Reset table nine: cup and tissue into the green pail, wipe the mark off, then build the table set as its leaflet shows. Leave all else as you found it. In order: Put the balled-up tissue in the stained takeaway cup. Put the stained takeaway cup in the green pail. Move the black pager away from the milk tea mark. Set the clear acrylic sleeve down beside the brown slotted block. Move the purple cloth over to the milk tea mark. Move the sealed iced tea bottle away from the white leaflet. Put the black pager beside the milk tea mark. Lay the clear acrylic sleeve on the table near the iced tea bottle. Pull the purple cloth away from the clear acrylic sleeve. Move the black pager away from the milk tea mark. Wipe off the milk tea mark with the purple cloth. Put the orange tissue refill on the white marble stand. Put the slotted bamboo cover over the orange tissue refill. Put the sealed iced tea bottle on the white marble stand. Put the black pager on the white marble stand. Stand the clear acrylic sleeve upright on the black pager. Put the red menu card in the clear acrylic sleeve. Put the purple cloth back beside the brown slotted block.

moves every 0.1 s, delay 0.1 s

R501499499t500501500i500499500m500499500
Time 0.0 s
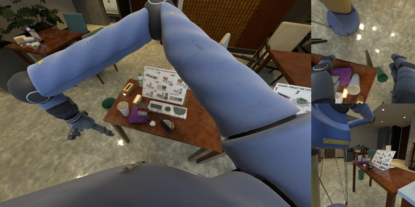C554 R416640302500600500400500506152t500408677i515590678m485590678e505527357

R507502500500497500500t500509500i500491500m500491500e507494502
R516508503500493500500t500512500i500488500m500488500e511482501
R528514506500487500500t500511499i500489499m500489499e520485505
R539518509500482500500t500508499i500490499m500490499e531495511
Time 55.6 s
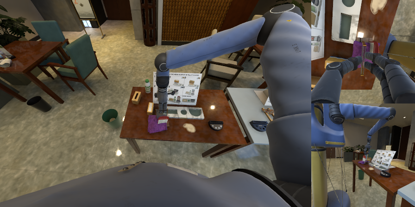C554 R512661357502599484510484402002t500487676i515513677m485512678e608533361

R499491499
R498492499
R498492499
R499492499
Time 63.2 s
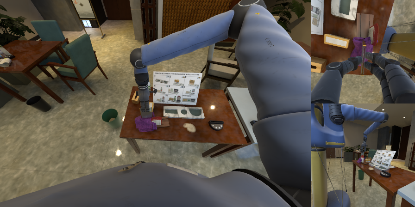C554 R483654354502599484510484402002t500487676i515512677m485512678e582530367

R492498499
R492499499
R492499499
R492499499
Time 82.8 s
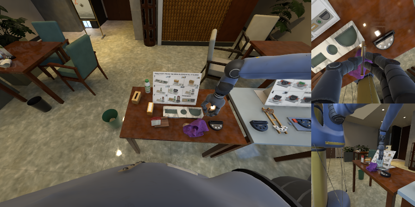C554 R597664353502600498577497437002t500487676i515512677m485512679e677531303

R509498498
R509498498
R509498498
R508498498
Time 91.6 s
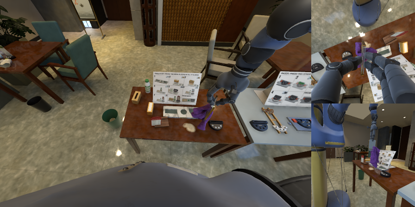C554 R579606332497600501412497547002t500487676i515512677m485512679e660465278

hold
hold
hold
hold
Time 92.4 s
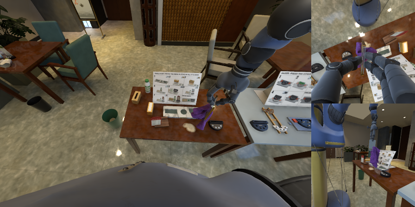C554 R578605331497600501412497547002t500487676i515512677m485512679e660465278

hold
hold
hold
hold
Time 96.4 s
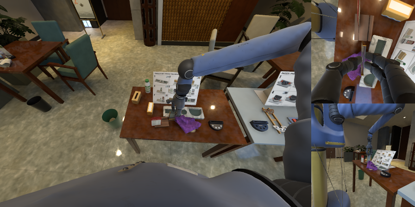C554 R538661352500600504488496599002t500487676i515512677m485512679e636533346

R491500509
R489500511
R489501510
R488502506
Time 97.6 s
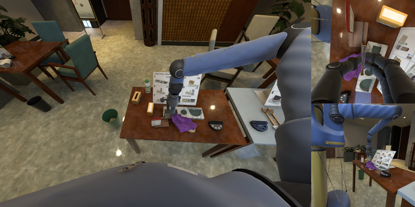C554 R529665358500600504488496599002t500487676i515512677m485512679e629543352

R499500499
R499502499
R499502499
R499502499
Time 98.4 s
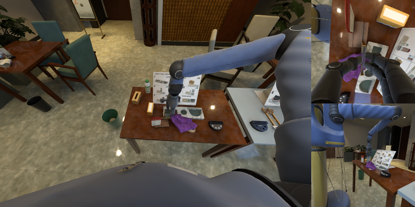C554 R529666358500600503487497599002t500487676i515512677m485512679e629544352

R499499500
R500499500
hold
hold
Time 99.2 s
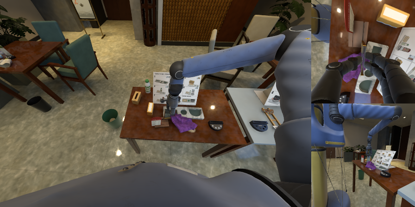C554 R529667358500600503487497599002t500487676i515512677m485512679e629545352

R499505499
R499503499
hold
hold
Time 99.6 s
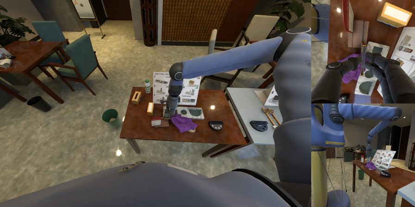C554 R529669358500600503487497599002t500487676i515512677m485512678e629547352

R495500499
R490500498e495506503
R487500497
R487501497e502544498
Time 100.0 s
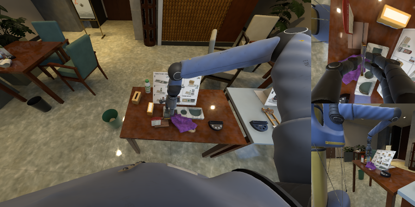C554 R527669358500600504487496599002t500487676i515512677m485511678e627547353

R487502498e505561495
R490501498e502550495
R490501499e496528499
R489501498500499500500e496512501
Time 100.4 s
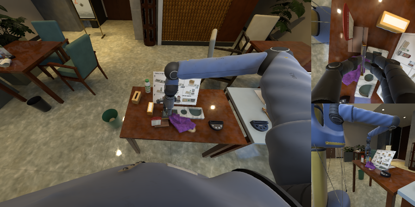C554 R523668357500600503487497599002t500487676i515512677m485511678e627564352

Re498508500
hold
hold
R499501499
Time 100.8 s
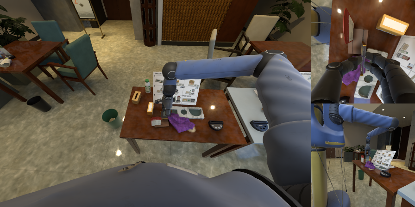C554 R520668357500600503486497599002t500487676i515512677m485511678e625567353

hold
hold
hold
hold
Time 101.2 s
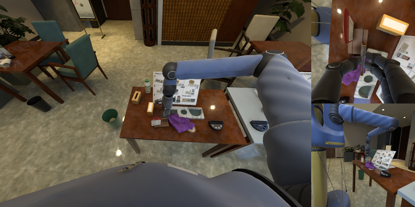C554 R520668357500600503486497599002t500487676i515512677m485511678e625567353

hold
hold
hold
hold
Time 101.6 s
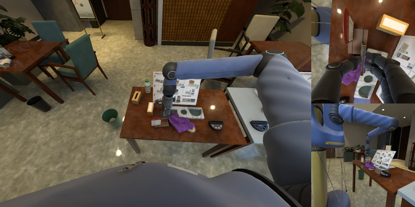C554 R520668357500600503486497599002t500487676i515512677m485511678e625567353

Rt500520491i500483492m500481492
Rt500510496i500492496m500491496
Rt500499500i500500501m500499500
Rt500498500i500501500m500501500
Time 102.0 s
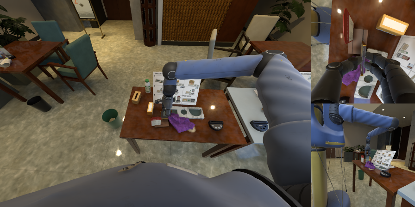C554 R520668357500600503486497599003t500487677i515513677m485512678e625567353

Rt500497500i500502500m500503500
Rt500497500i500504500m500504500
Rt500492500i500510500m500510500
Rt500484500i500517501m500517500
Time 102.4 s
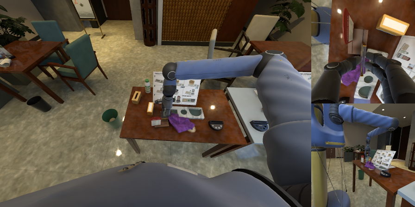C554 R520669357500600503486497599009t500483677i515515678m485514678e625567353

Rt500482500i500518501m500519500
Ri500513500
hold
hold
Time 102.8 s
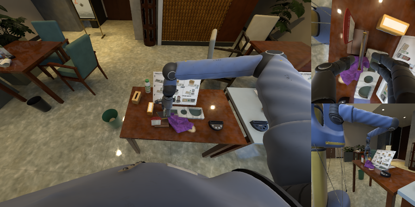C554 R520669357500600503486497599047t500465677i515534678m485534679e625567353

Rt500499500
hold
hold
hold
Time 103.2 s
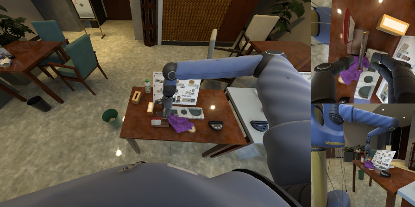C554 R520669357500600503486497599050t500463677i515536678m485536679e625567353

hold
hold
hold
hold
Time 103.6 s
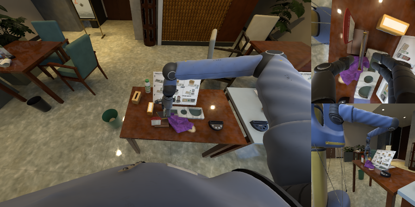C554 R520669357500600503486497599050t500463677i515536678m485536679e625567353

hold
hold
hold
R502491498501497500500e503482500
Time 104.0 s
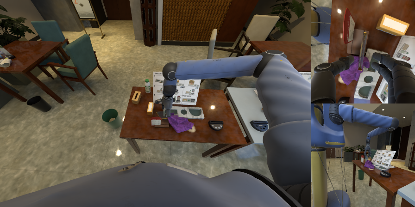C554 R520669357500600503486497599050t500463677i515536678m485536679e625567353

R507483498501494499500e507466500
R511477500500492500500e510453497
R514475499499491500500
R517476497499487500500e515445490
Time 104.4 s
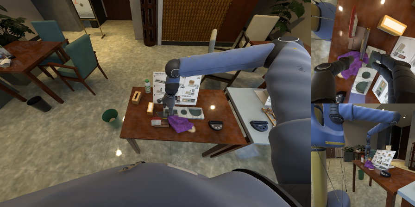C554 R524662357500600504477496597050t500463677i515536678m485536679e627555353

R519481493499482500500e511438489
R521483488499475499500e516454486
R521489483499471499500e522482484
R521495481498469499500e526496483
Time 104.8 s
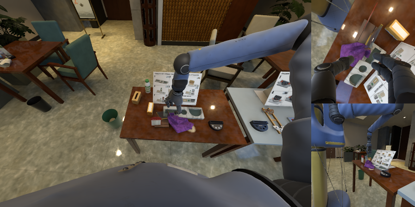C554 R533655353500600503448497585050t500463677i515536678m485536679e633533349

R521496483498469499500e522497484
R518500485498469499500e520499486
R514502488499469499500e518502488
R511506490499469500500e515505489
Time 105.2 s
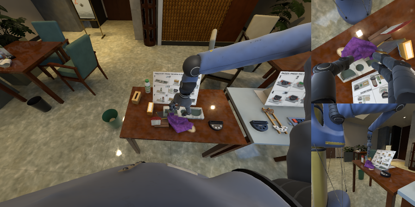C554 R541654347499600501418499557050t500463677i515536678m485536679e641531342

R510509491500469500500
R509511492500469500500
R508511493500469500500
R508512494500469500500e509508493
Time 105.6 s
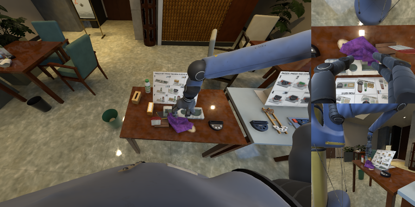C554 R546658343499600501401499512050t500463677i515536678m485536679e646534339

R508512494500469500500e509507493
R507512494500469500500e510508493
R507514494500470500500
R505518495500477500500
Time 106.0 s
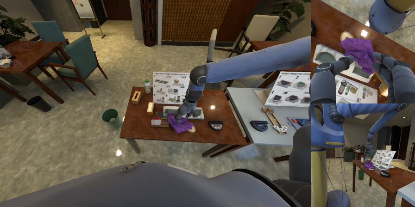C554 R550665341498600500408498460050t500463677i515536678m485536679e649537337

R503522496501485500500e510525494
R501527497501492500500e508531495
R500529498e504527498
R500525499e503521499
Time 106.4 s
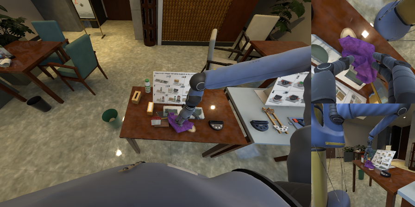C554 R552674340498600500418498442050t500463677i515536678m485536679e651546336

R499519499e503514499
R499511497
hold
R499499499
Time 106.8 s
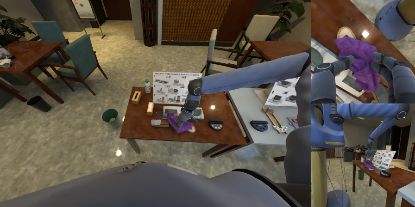C554 R552684339498600500418498442050t500463677i515536678m485536679e650553336

hold
R499500500
R499508500
R498517499
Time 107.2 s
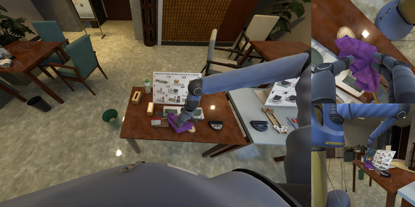C554 R552684340498600500418499442050t500463677i515536678m485536679e651553337

R498522498
R498523499500499499500
R498521499
R498517499e499511500
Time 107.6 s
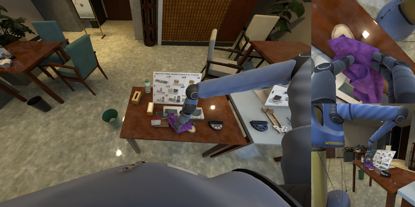C554 R551694340499600499419499442050t500463677i515536678m485536679e649560338

R499509499500500500500
hold
hold
Rt500499500
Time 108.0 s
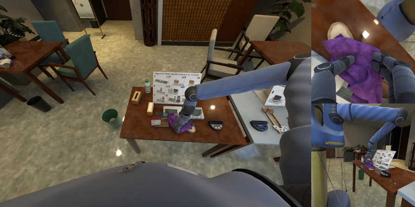C554 R551698340499600499419499442049t500464677i515535678m485535678e648563338

Ri500500501
R500501498
R502500495m500501499
R505500493
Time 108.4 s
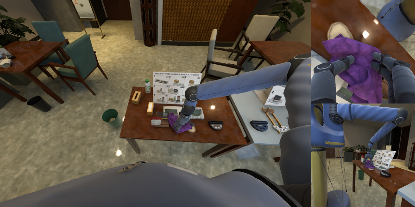C554 R551698339499600499419499442049t500464676i515535678m485535678e648563338

R507501491i500501500
R507500491
R504500494t500498500
R501500497m500500501
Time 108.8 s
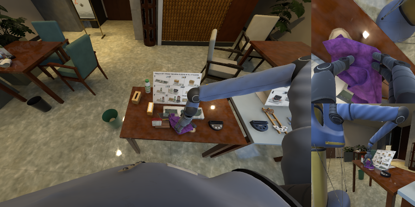C554 R554698337499600499419499442049t500464676i515535678m485536677e651563336

hold
hold
R499500500t500499501
R497500502
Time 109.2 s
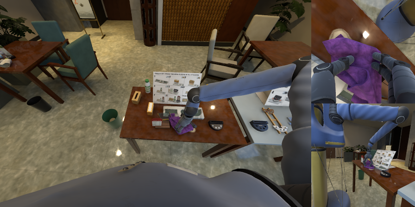C554 R554698337499600499419499442050t500463676i515535678m485535678e651563335

R495500503
R495500503
hold
hold
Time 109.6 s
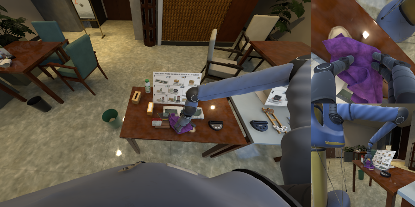C554 R553698338499600499419499442050t500463677i515535678m485535678e649563337

hold
hold
Rt500505500i500496500m500495500
Ri500495500
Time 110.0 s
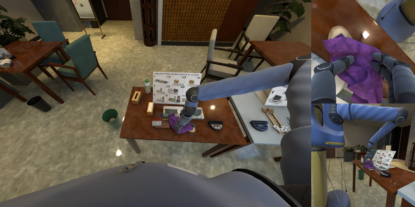C554 R553698338499600499419499442049t500463677i515535678m485535678e649563337

Rt500506500m500495500
Rt500506500i500495500m500495500
Rt500506500i500495500m500495500
Rt500506500m500495500
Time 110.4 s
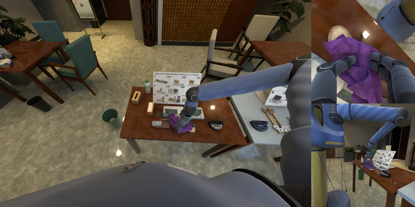C554 R553698338499600499419499442038t500469677i515530678m485529678e649563337

Rt500506500i500495500m500495500
Rt500506500i500495500m500495500
Rt500506500m500495500
Rt500506500i500495500m500495500
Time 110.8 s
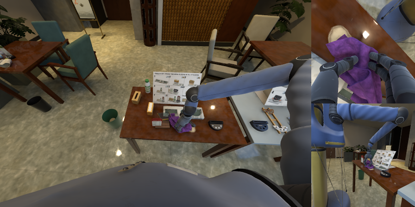C554 R553698338499600499419499442029t500474677i515526678m485525678e649563337

Rt500506499i500495500m500494499
Rt500507499m500494499
R499500499t500507499i500495500m500494499
Rt500501500i500495500m500494500
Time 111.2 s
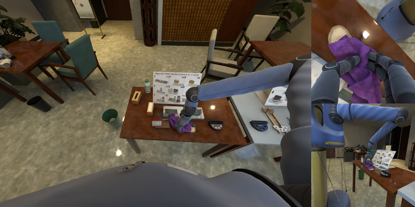C554 R553698338499600499419499442019t500480677i515522678m485521678e649563337

Ri500495500
Ri500494499m500493499
Rt500501499i500494499m500492499
Ri500494499
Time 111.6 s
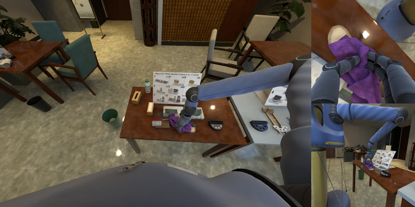C554 R552698338499600499419499442017t500479677i515519678m485519679e649563337

Ri500494500m500498499
Ri500494500
Rt500502500i500494500
Rt500504498i500496498m500494498
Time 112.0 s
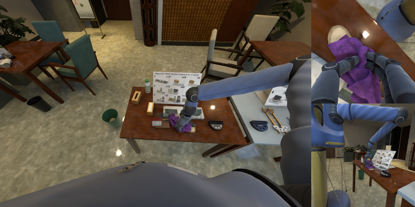C554 R552698338499600499419499442016t500478677i515516679m485518679e649563337

Rt500513495i500490495m500487496
R500499499t500522491i500484492m500481493
R500495499t500524489i500482492m500480492
R499491499t500522490
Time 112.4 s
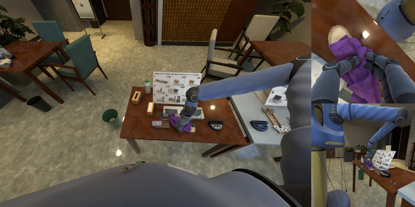C554 R552697338499600499419499442010t500481676i515513677m485515678e649563337

R499489499
R499489499
R498490499
R498491500
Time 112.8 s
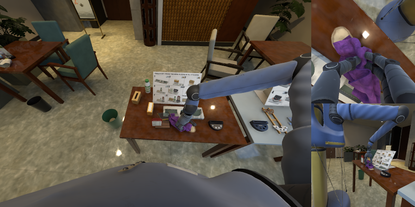C554 R553693338499600499419499442008t500483676i515512677m485514678e650561337

hold
hold
hold
R498494500
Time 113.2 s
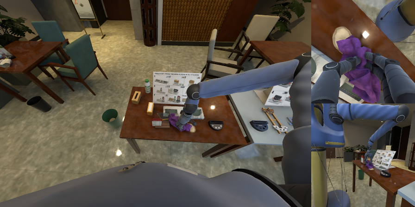C554 R552692338499600499419499442008t500483676i515512677m485514678e650559337

R497488500e501491500
R497487501e501490500
R498489501e502492499
R498492500
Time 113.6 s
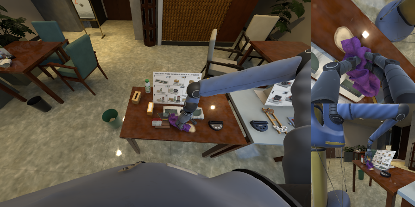C554 R552688339499600499419499441008t500483676i515512677m485514678e650556337

hold
R499499499
hold
R499498499
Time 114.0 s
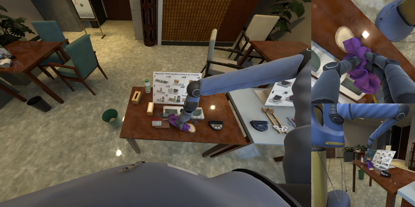C554 R552687339499600499419499441008t500483676i515512677m485514678e649555338

R497494500
R496490501
R495489502
R496490502
